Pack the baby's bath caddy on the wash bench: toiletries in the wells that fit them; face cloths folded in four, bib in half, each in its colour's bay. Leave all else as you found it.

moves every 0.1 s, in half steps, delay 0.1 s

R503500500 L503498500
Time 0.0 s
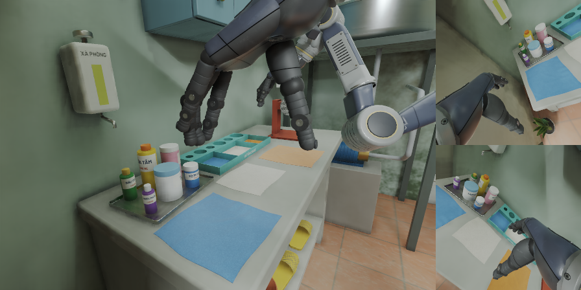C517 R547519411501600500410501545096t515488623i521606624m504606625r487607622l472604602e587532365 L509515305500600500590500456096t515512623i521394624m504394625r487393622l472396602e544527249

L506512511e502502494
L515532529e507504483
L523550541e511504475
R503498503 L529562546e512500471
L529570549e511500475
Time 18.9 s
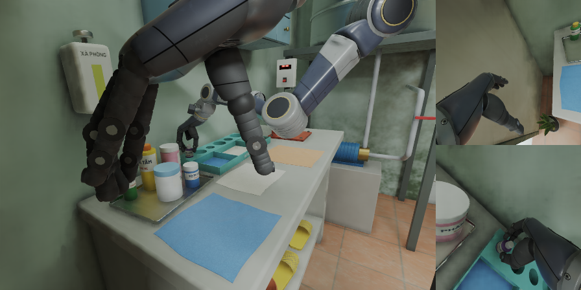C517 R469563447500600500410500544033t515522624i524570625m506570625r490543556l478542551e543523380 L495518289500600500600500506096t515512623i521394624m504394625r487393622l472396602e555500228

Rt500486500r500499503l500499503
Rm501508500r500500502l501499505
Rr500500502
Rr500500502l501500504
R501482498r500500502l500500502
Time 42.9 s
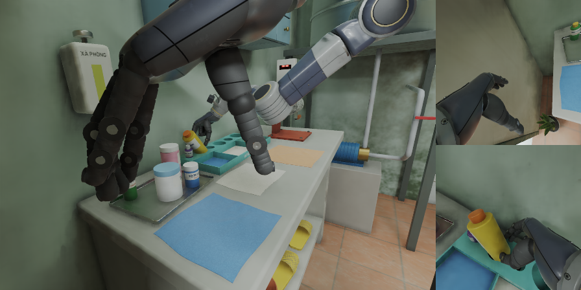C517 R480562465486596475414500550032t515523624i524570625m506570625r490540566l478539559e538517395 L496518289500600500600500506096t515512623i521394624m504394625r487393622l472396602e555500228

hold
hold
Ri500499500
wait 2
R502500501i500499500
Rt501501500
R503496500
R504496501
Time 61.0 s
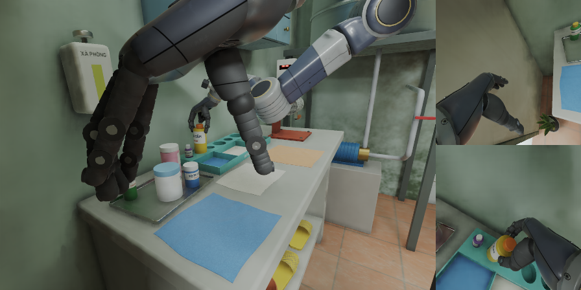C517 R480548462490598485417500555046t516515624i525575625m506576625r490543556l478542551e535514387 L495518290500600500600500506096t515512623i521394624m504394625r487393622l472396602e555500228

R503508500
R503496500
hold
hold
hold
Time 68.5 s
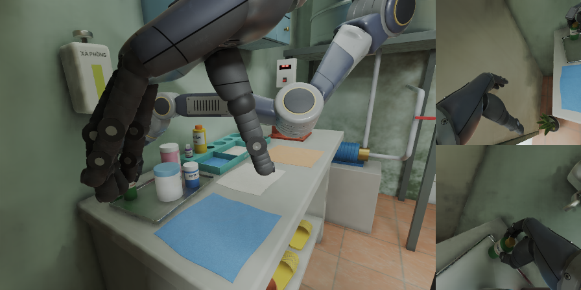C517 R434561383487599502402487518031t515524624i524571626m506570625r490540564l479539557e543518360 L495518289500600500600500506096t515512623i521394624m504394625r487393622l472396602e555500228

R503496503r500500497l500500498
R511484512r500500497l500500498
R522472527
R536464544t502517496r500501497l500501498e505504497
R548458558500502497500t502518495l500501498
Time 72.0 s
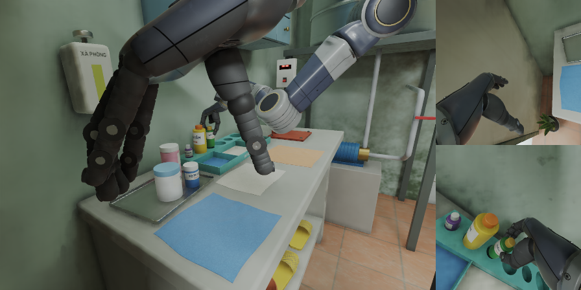C517 R490553475489599507417487555030t515524624i524570626m506569625r490542556l478542551e541522388 L495518289500600500600500506096t515512623i521394624m504394625r487393622l472396602e555500228

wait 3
R501496498
hold
hold
R501498498
hold
R500500497
R498504496
R500506494t502522493m501492497r500501499
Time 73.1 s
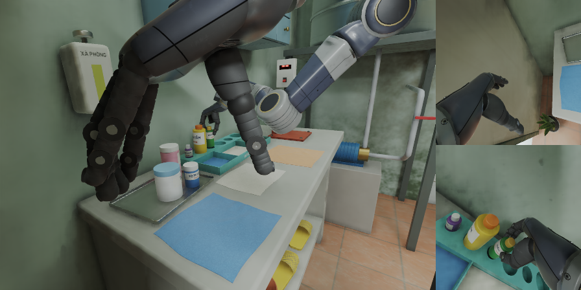C517 R489553475489599507417487555030t515524624i524570626m506569625r490542556l478542551e541522388 L495518290500600500600500506096t515512623i521394624m504394625r487393622l472396602e555500228

R501508496
R501510498
R503510500
R503510500
R501510498
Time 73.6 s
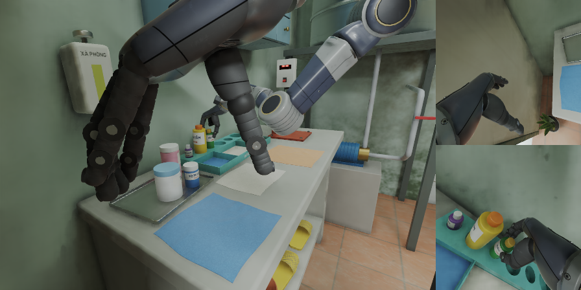C517 R489556475489599507417487555030t515524624i524570626m507569624r490543556l478542551e543523388 L495518290500600500600500506096t515512623i521394624m504394625r487393622l472396602e555500228

R501508498
R501508498
R501510498
R501510498
R501508498
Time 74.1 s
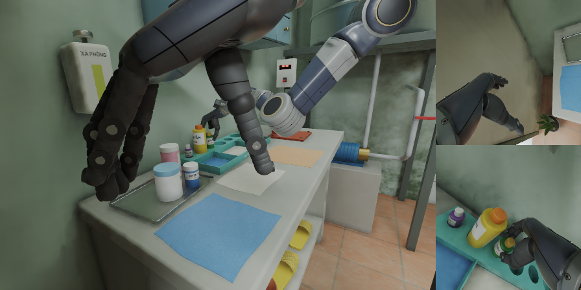C517 R489559474489599507417487555030t515524624i524569626m507569624r490543556l478542551e544524387 L495518290500600500600500506096t515512623i521394624m504394625r487393622l472396602e555500228

R501508498
R503508497
R503506497
R500504497499498502500
R501498498500500500500
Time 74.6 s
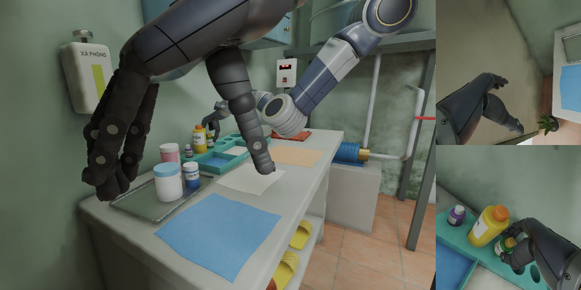C517 R489560474488599508417486555030t514524624i524569626m507569624r490543556l478542551e544525387 L496518289500600500600500506096t515512623i521394624m504394625r487393622l472396602e555500228

R501498498
hold
hold
hold
Rt504522494i498486496
R501498498499498502500t502512498i499493498m500496499
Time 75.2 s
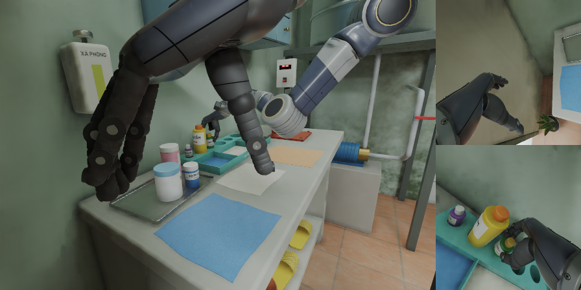C517 R489560474489599508418486555030t514524624i524569626m507569624r490543556l478542551e544525387 L496518289500600500600500506096t515512623i521394624m504394625r487393622l472396602e555500228

Rt499500500i500500501m500499500
Rt500499500i500502500m500502500
Rt500498500i500503500m500503500
R501500498t500497500i500504500m500504500
Rt500493500i500508500m500508500r500499502l500499501
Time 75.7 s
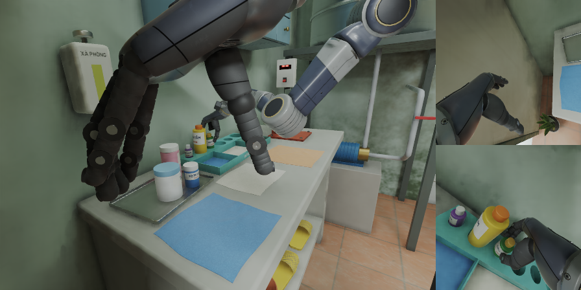C517 R489560474488599507417486554037t514521624i524573626m507572625r490543556l478542551e544525387 L495518289500600500600500506096t515512623i521394624m504394625r487393622l472396602e555500228

Rt500485500i500515499m500515500r500498506l500499504
Rt501481500i500518499m500519500r500499504l500499503
Rr500499503l501499505
Rm500507500r500499505l500500503
Rl500500503
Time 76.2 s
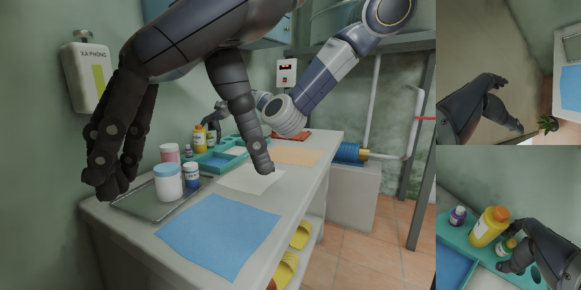C517 R489560474488599507417486554077t515500624i524593625m507593625r490540562l478540557e544525387 L495518289500600500600500506096t515512623i521394624m504394625r487393622l472396602e555500228

Rr500500504l500500502
R503484500
R502456501
R502428501
R499408502l501499501
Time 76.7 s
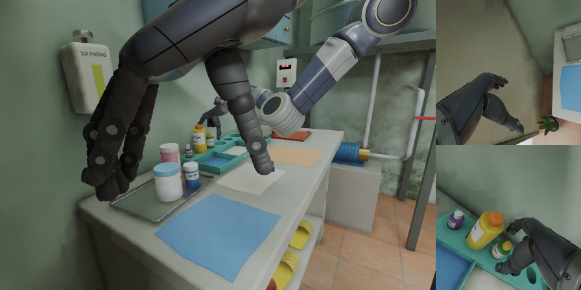C517 R489554474488599507417486554079t515500624i524593625m507593625r490540566l478540559e543524388 L495518290500600500600500506096t515512623i521394624m504394625r487393622l472396602e555500228

R491406486498498499500e466464502
R480420459498496496500e471468485
R470448431498492496500e485484466
R462480413498490496500
R456498408497488495500
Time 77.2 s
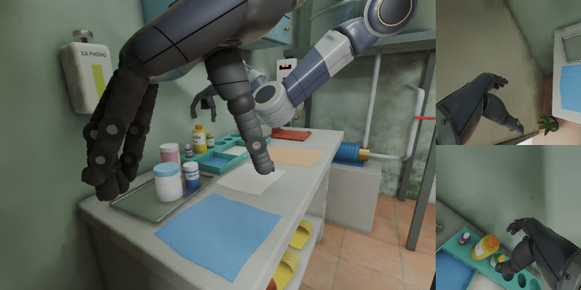C517 R482535461491599506414489550079t515500624i524593625m507593625r490540566l479539560e537517382 L495518289500600500600500506096t515512623i521394624m504394625r487393622l472396602e555500228

R450504411495488493500
R449508410497488495500
R450510408497490495500
R454508407497490495500e504494459
R456504408497488495500e502490459
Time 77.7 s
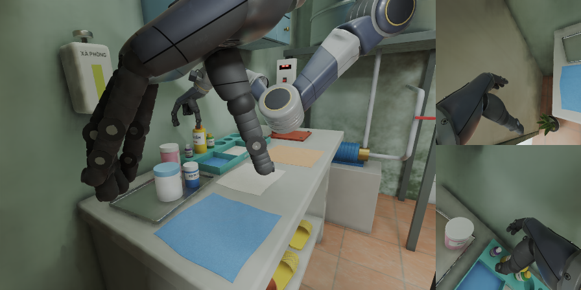C517 R468537435496600502409496541079t515500624i524593625m507593625r490540566l479539560e539518370 L495518289500600500600500506096t515512623i521394624m504394625r487393622l472396602e555500228

R459506411497488495500
R461508418495490496500
R469514435497492497500
R483522461
R493522483500498500500
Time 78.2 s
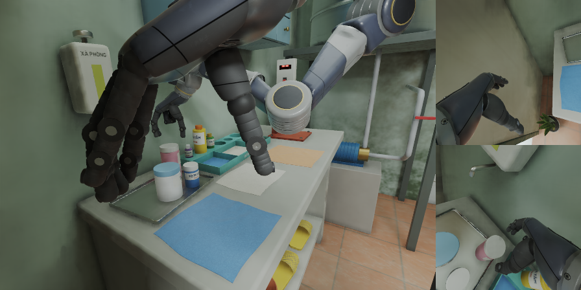C517 R459541415500600500406500533079t515500624i524593625m507593625r490540566l479539560e540517364 L495518289500600500600500506096t515512623i521394624m504394625r487393622l472396602e555500228

hold
R503500500
hold
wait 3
R503500503
hold
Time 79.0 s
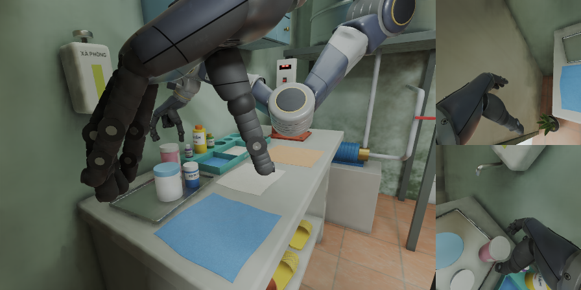C517 R458542414500600500406500533079t515500624i524593625m507593625r490540566l479539560e541518364 L495518289500600500600500506096t515512623i521394624m504394625r487393622l472396602e555500228

R503500503
hold
hold
R503514500
R503528500
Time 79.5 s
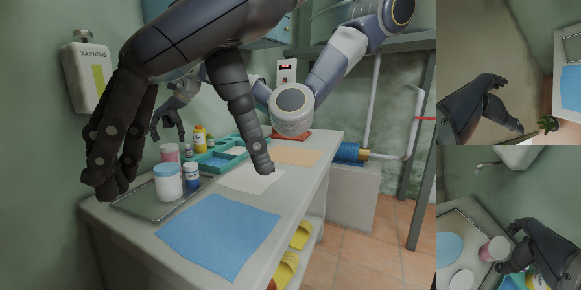C517 R459544415500600500406500533079t515500624i524593625m507593625r490540566l479539560e542519364 L496518289500600500600500506096t515512623i521394624m504394625r487393622l472396602e555500228

R501532498
R501526498
R503514500
R503504500
hold
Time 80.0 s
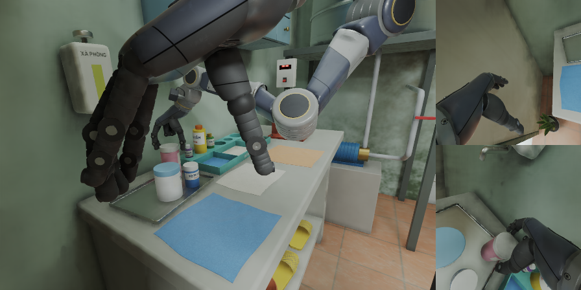C517 R459549414500600500406500533079t515500624i524593625m507593625r490540566l479539560e544521364 L495518289500600500600500506096t515512623i521394624m504394625r487393622l472396602e555500228

hold
Rt500506500i499494500m499495500
Rt500513500i499486500m499487500
Rt500513500i500486500
Rt500512500i500488500m500488500
Rt500502500i500499500m501500500
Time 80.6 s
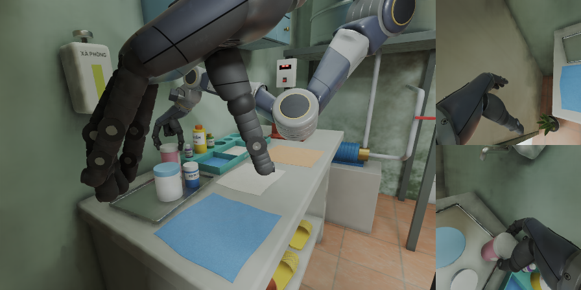C517 R459549414500600500406500533057t515510624i524582625m506582625r490540566l479539560e544521364 L495518289500600500600500506096t515512623i521394624m504394625r487393622l472396602e555500228

Rt501511500i499495500m500498500r500500498l500500498
Rt501521497i499491499m500494498r500500497
Rt502523497i499489499m500491498l501500497
Rt502524496i499485498m500488497r500500497
Rm500488498r500500497l501501497
